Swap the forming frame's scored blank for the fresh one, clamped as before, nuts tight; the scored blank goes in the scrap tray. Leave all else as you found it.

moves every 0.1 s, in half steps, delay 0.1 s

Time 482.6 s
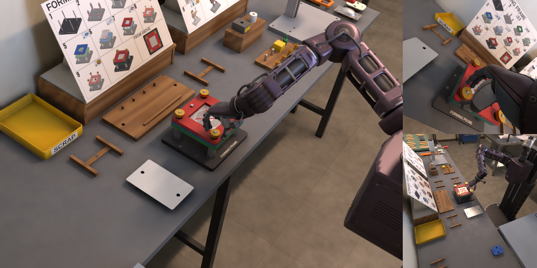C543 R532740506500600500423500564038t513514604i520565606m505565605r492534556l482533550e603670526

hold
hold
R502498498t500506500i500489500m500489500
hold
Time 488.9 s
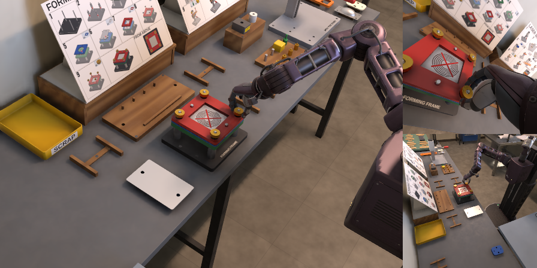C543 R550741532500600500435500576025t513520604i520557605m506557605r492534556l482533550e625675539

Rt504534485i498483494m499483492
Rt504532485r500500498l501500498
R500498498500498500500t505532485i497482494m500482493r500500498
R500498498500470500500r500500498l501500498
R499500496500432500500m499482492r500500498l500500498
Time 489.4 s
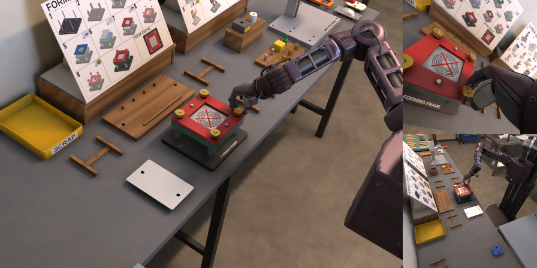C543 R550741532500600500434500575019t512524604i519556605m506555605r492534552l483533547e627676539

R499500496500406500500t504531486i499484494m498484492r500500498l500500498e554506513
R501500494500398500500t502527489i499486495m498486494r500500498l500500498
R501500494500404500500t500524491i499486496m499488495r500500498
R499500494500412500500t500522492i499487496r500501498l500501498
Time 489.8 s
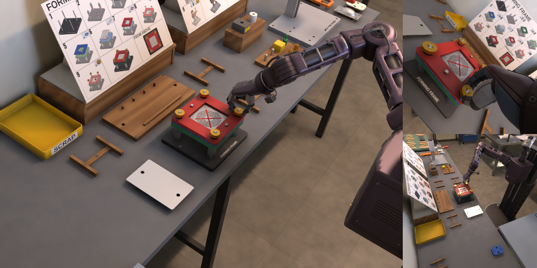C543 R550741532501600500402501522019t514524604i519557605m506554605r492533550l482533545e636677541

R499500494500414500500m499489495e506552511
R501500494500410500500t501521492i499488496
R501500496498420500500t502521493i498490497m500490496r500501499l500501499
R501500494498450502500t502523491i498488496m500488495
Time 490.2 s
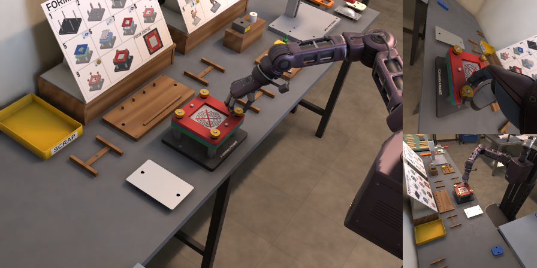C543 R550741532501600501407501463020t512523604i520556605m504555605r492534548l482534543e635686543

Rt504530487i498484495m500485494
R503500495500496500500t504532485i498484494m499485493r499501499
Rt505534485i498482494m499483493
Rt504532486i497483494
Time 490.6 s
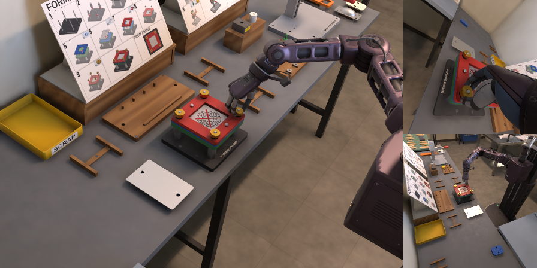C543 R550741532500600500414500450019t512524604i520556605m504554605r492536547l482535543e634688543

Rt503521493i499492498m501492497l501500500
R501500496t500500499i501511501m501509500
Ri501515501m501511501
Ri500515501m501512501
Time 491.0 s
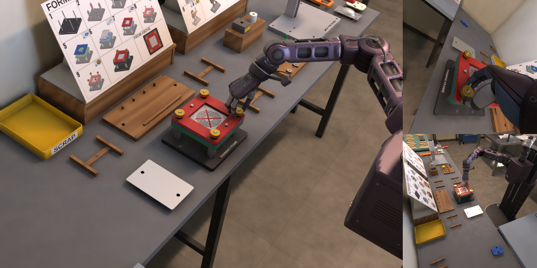C543 R550741532500600500414500449027t512523604i521564606m504561605r491536547l482535542e634688543

Rt500501500i501515499m501513501
Ri502513499m500512500
Ri502508499m500511499
Rm500508499
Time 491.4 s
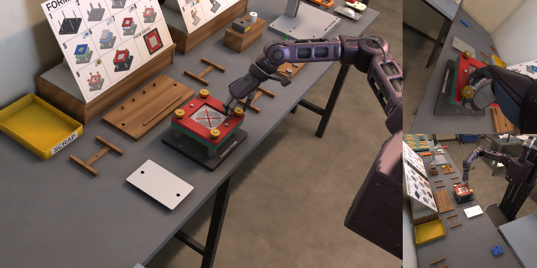C543 R550741532500600500414500450044t511522604i522581605m505576606r491536547l482535542e634688543

hold
hold
hold
R487502506500516500500
R473502512500530500500
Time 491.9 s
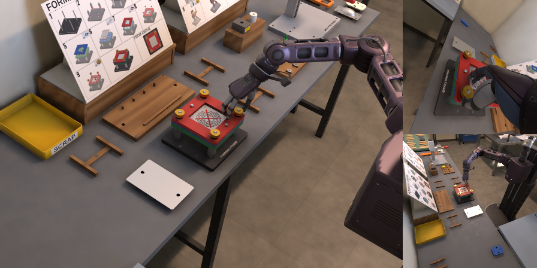C543 R550741532500600500414500450047t511522604i523581605m505580605r491536547l482535542e634688543

R463502507500538500500
R461500495500538500500
R467498482502538500500
R480498472502538500500
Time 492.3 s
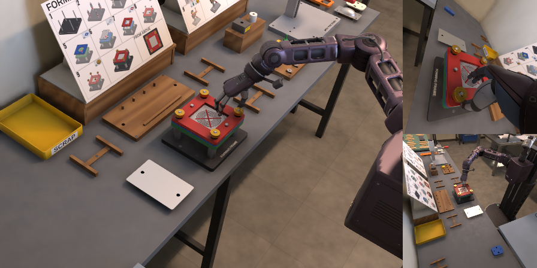C543 R543742534501600500404501474050t508518604i523581605m505580605r491536547l482535542e629685542

R498498468500538502500
R516498470500538502500
R533500479500538500500
R542500494500538500500
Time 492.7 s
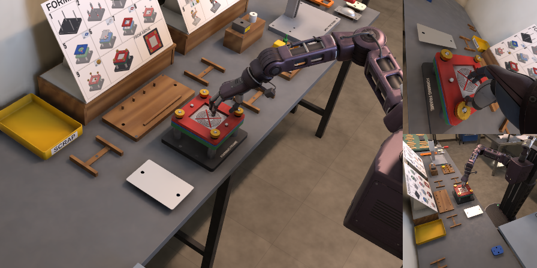C543 R542741529500600500400500496038t508530602i523581605m505580605r491536547l482535542e629680541

R540502515500534500500
R530502528500530500500e529494504
R513502537500518500500
R495500537
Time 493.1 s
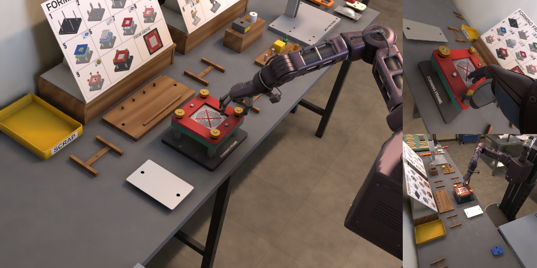C543 R549741530500600500402500519043t517525603i523581605m505580605r491536547l482535542e635679542

R476500530
R462500515
R459498496
R464498477
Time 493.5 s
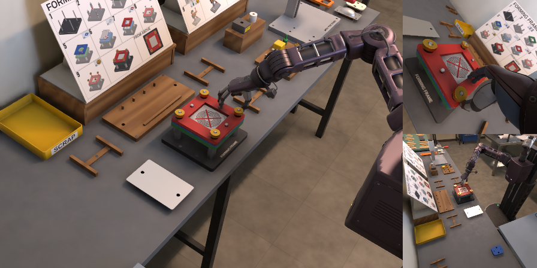C543 R546741536500600500402500522051t509517604i523581605m505580605r491536547l482535542e633679541

R485498464
R504498457
R525498462
R539500476e527494504
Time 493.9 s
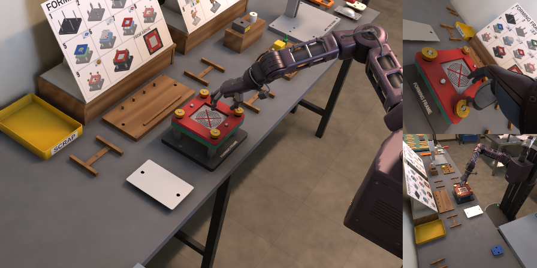C543 R542741531500600500402500521036t507532601i523581605m505580605r491536547l482535542e629678541

R545504502
R538504523
R519504536500502498500
R497502539
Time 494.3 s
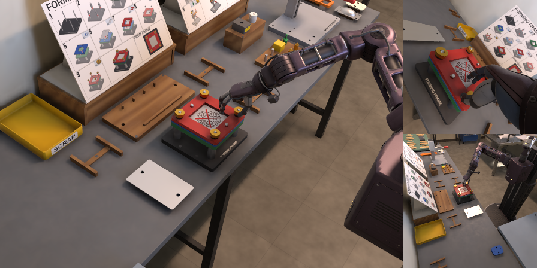C543 R549741531500600500402500522044t518524604i523581605m505580605r491536547l482535542e636678542

R474500530
R459500514
R459498494
R466498476
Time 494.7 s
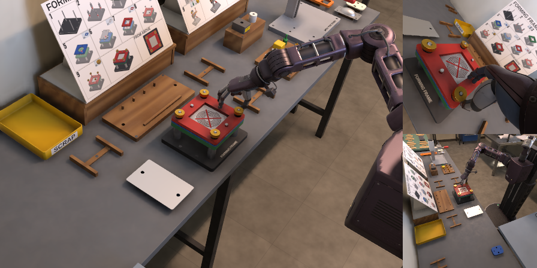C543 R546741537500600500403501522050t509518604i523581605m505580605r491536547l482535542e632678541

R485498464
R504498457
R527498462
R541502478e531494506
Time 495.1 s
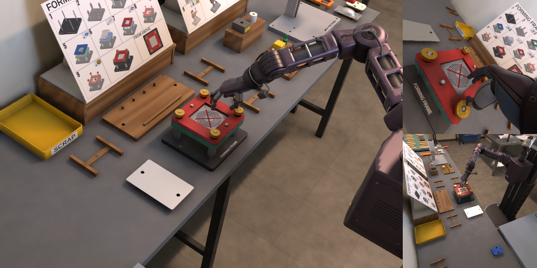C543 R542740532500600500402500522037t506531601i523581605m505580605r491536547l482535542e628678540

R545504502
R536504523
R517504536
R497500539
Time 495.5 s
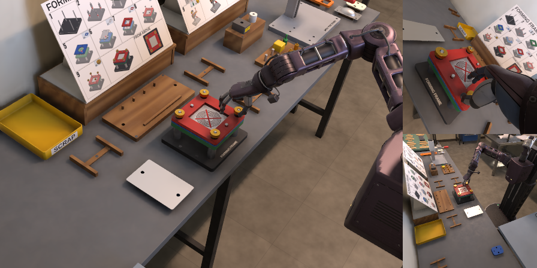C543 R549740531500600500402500522045t517524604i523581605m505580605r491536547l482535542e635678541

R476500530
R461500513
R459500494
R466498476
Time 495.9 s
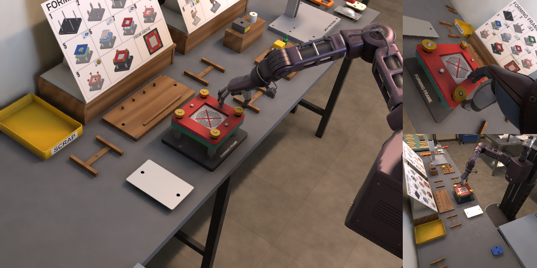C543 R546741537500600500403501522050t509518604i523581605m505580605r491536547l482535542e633678541

R485496464
R504498457
R525498462
R541502478e531496506
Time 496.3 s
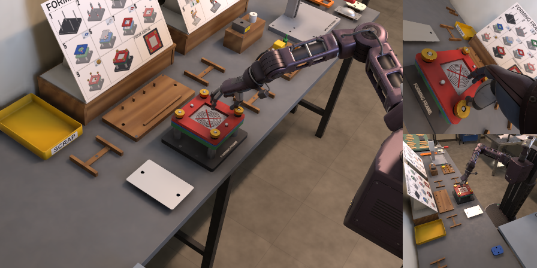C543 R542740531500600500402500522037t508531601i523581605m505580605r491536547l482535542e629677540

R545502504e539496507
R536502523
R515500534
R495500535
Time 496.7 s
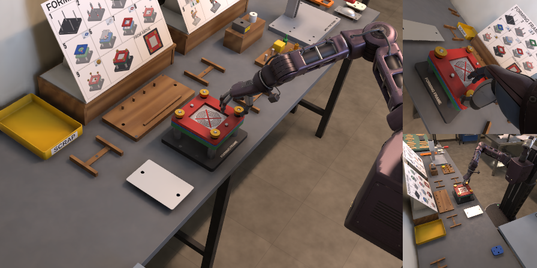C543 R550740532500600500402500522047t514522604i523581605m505580605r491536547l482535542e636677541

R473500526
R461500511
R460500491
R470500476
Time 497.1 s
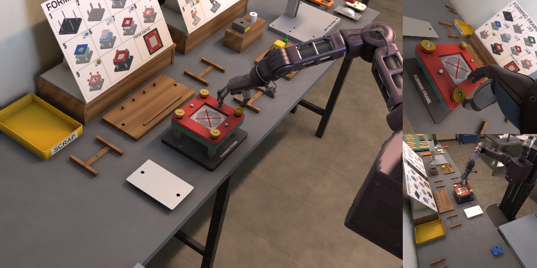C543 R545740537500600500402500522046t508522604i523581605m505580605r491536547l482535542e630678541

R489498463
R508500458
R528500468
R540502484e531494506
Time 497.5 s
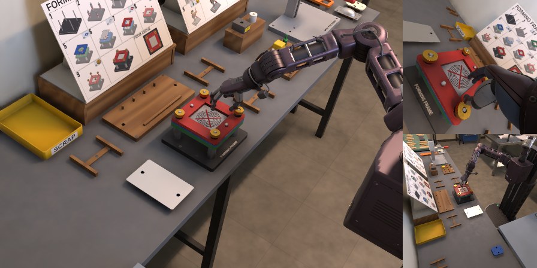C543 R542740530500600500402500522038t512530602i523581605m505580605r491536547l482535542e629677540

R543498504
R535496517
R521496517
R507498507
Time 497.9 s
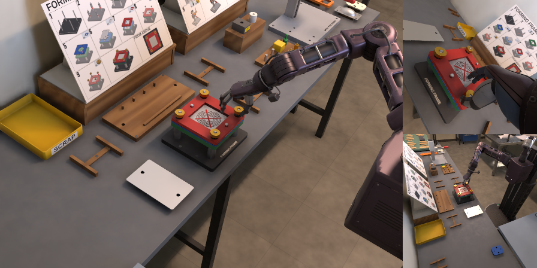C543 R550740531500600500403500522046t513522604i523581605m505580605r491536547l482535542e636676541

hold
hold
Rt501496501i497487500m500488500r500498509l500498508
hold
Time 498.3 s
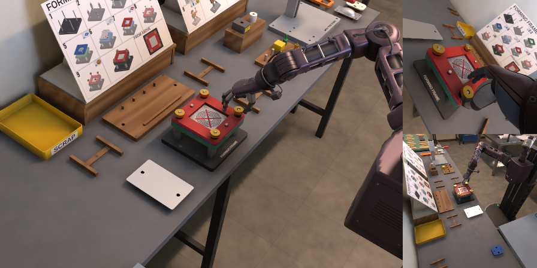C543 R550739532500600500403500522046t512522604i523581605m505580605r491536547l482535542e636676541

Ri498488500m500488500
Rt500498500i500488500m500488500
Ri500488500m500488500
Ri500488500m500488500
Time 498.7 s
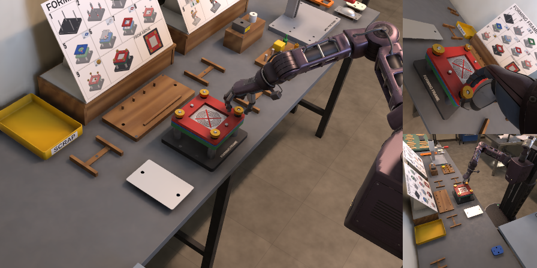C543 R550739532500600500403500522032t513518605i520563605m505563606r491534556l482533550e636676541

Rt500504499i500500499m500499499
Rt501511498i499499499m500499498r500500498l500500498
Rt501517496i499496498m500496497
Rt501518495i499492498m500493497r500500497l501500498
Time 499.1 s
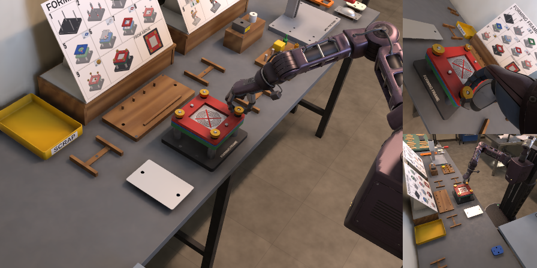C543 R550739532500600500403500522024t513521604i520558605m505558605r491534555l482533550e636676541

R502486498t501515496m500493498l501500498
R502464500i499492498m500492498r500500498
R520458515r500500498l500500498
R552470539r500500498l500500498
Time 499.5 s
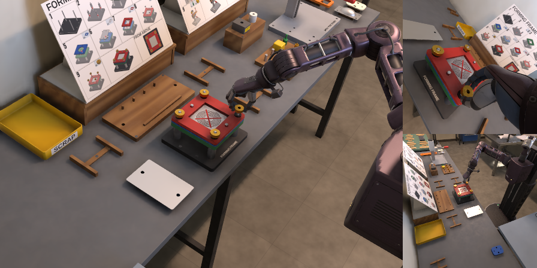C543 R550735532500600500403500522021t513524604i520558605m505557604r491534552l482533547e639675541

R574498556r500500498
R579524562t501515495r500500498l500501498
R563556548
R538584529r500501498l500501498
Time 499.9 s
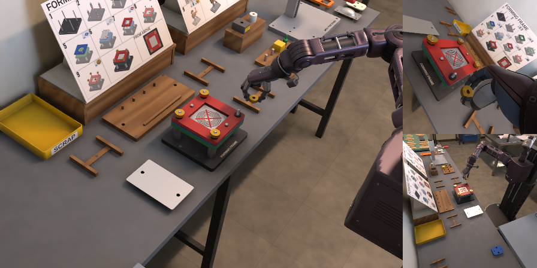C543 R565737544500600500403500522021t513524604i520557605m505557605r491534550l482534545e654681543

R516602512
R505606503
R502596500
R500574498r500501499l500501499
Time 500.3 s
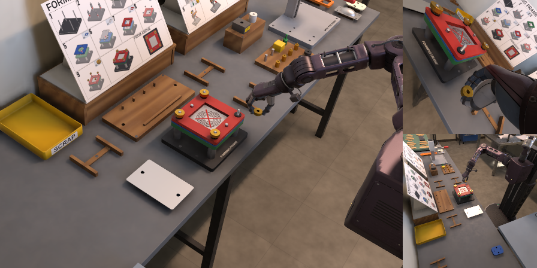C543 R568757546500600500402501522021t513524604i520557605m505557605r492534548l482534543e653689544

R500548498
R499520496
hold
hold
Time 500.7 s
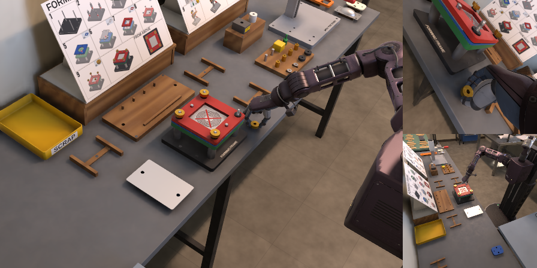C543 R568765546500600500402500522021t513524604i520557605m505557605r492535547l481535543e651692544

hold
Rt501508498i500496499m500496499
Rt499500500i500499500m500499500
Rt500498500i500502500m500502500
Rt500496500i500504500m500504500
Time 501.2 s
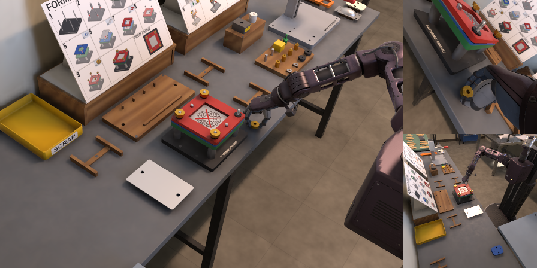C543 R568765546500600500402500522023t512522604i520558605m505558605r492535547l481535542e651692544

Rt500493500i500507500m500507500r500500501l500500501
Rt500493500r500498503l501497503
Ri500502500m500503500r500499505l500499503
Rl501499505
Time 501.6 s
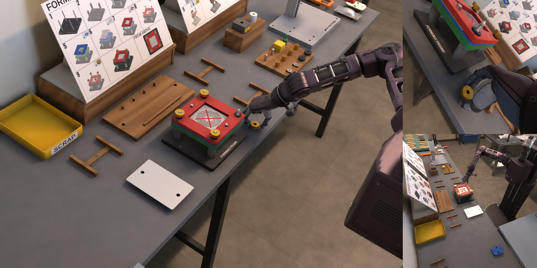C543 R568765546500600500403500522035t512516604i520564605m505564605r492535548l482534544e651692544

R500482498r500500502
R500450498i500500501r500500502l501499503e522490499
R500416498l500499502
R502394498r500500502
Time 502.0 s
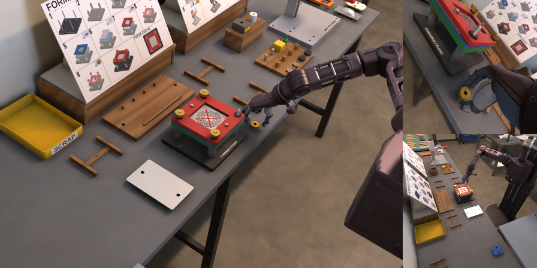C543 R568759546500600500403500522038t512514604i520564605m505564605r492534553l482533549e654690544

R489388493500502500500r500500502l500500501
R470392486500506500500
R440418476500520500500e447458497
R413450468500540500500e404454493
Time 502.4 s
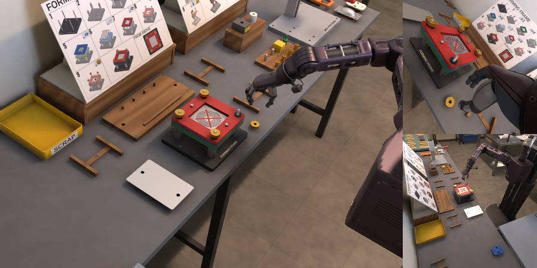C543 R564738545500600500403500525038t512514604i520564606m505564605r492534555l482533550e651683543

R396480460502554498500
R389492457502556500500
R389498457502552502500
R391500458500552502500e360486449
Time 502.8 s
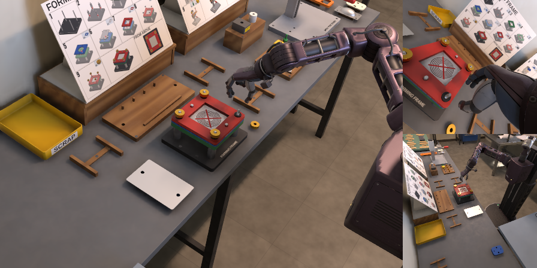C543 R544733538501600500418501557038t512514604i520564606m505564605r492534555l482533550e624677539

R391502458500552500500e361486432
R389500457502552500500e364498418
R389502457502550502500e366510403
R393506458502552502500e373522386
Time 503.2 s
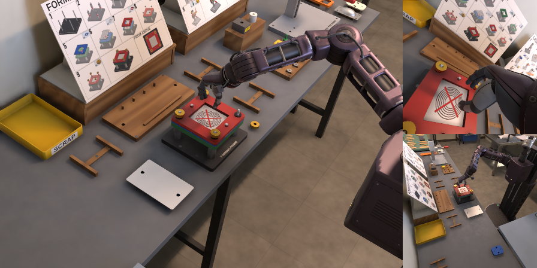C543 R524733531501600500440501580038t512514604i520564606m505564605r492534555l482533550e603675528

R414518465502542502500
R452540476
R483544492500506502500
R498528500
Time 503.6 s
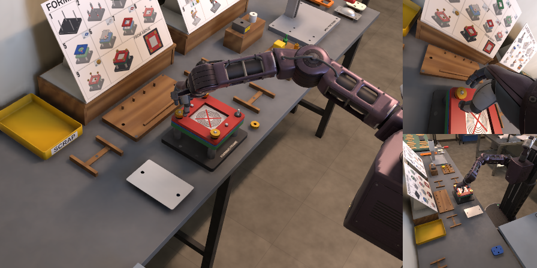C543 R507739524501600500464500593038t512514604i520564606m505564605r492534555l482533550e583683509

hold
R502500498
hold
Rt500505500i500493499m500494500
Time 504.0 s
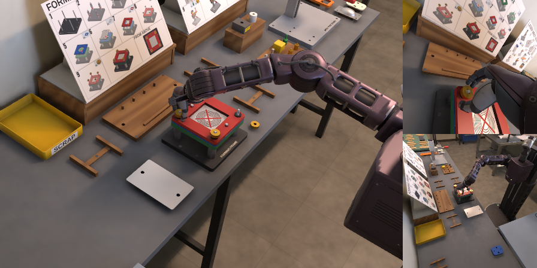C543 R507741524500600500464500593038t512514604i520564606m505564605r492534555l482533550e583684509

Rt500510500m500490500
Rm500495500
Rt500503500i500496500m500495500
Rt500497500i500496500m500501500
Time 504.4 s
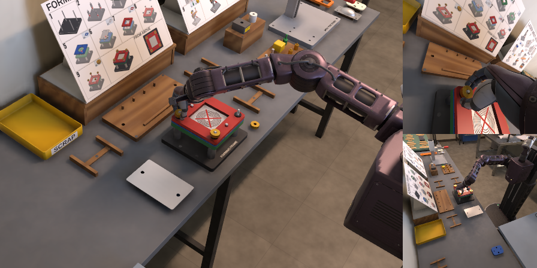C543 R507741524500600500464500593024t512521604i520557605m505557605r492534555l482533550e583683509

Rt501505499i499499500m500497499
Rt502519494i498492497m499491496r500500498l500500498
Rt503526491i498489496m499487495l501500498
R502498498500494500500t502523492r500500498
R500498498500460500500t502523492i499488497r500500498l501500498
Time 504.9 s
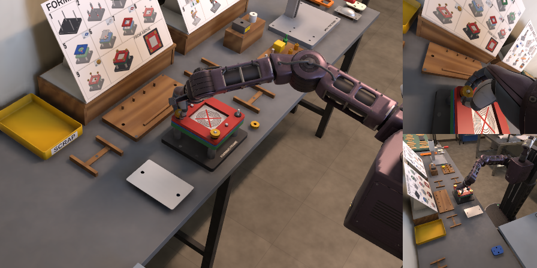C543 R507741524500600500463500593020t513524604i520556605m504556604r492534553l483533548e583683510

R500498500500424500500t502524491i499487496m500488495r500500498
R502498500500402500500t502526490i498487496m500487495r500500498l500500498e551494564
R502500498500400500500t502530487i498485495m500486494r500500498l500500498
R502500498500400500500t502533484i497484494m500485493r500500498
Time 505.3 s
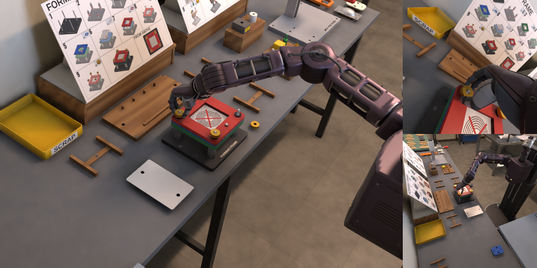C543 R507741524501600500417500556019t514524604i520556605m504555605r492534551l482533546e592683521

R500500498500400500500t502532485r500500498l500500498
R500498498500402500500i497483494m501484493r500501498
R500498498500406500500l500501499
R500500498498438502500
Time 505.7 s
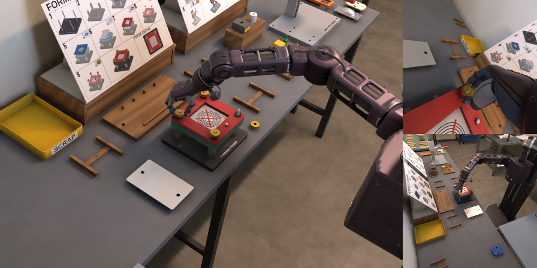C543 R507741524501600500400501500019t513524604i519556605m504555605r492534549l482533544e596689525

R501500496498472502500t501530487i498484495m500485494r500501499l500501499
Rt501528488i499486495m500486494l500501499
Rt501526489m500487494
Rt502524491i498488496m500488495r499501499
